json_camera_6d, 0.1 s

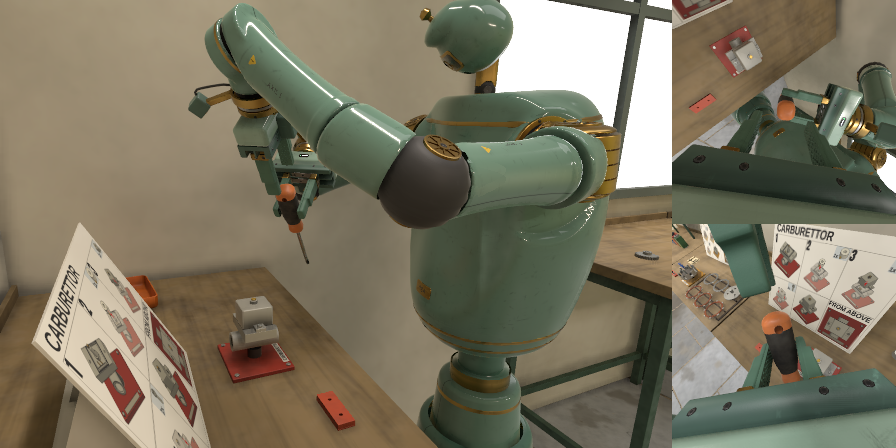R -78 -25 780, -22 78 -59, -96 -8 26, 33. L -87 -81 716, 13 67 73, 22 -73 64, 60. Base. Camera 444, 3 -97 -23
{"right": {"position": [-0.078, -0.025, 0.780], "rotation": [-0.153, -0.625, -0.766, -0.963, -0.079, 0.257], "gripper": 0.033}, "left": {"position": [-0.087, -0.081, 0.716], "rotation": [-0.966, -0.082, 0.244, 0.224, -0.735, 0.641], "gripper": 0.060}, "base": [0.000, 0.000, 0.000]}

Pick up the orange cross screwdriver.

{"right": {"position": [-0.076, -0.027, 0.778], "rotation": [-0.139, -0.630, -0.764, -0.966, -0.085, 0.246], "gripper": 0.000}, "left": {"position": [-0.087, -0.081, 0.716], "rotation": [-0.966, -0.082, 0.244, 0.224, -0.734, 0.641], "gripper": 0.060}, "base": [0.000, 0.000, 0.000]}
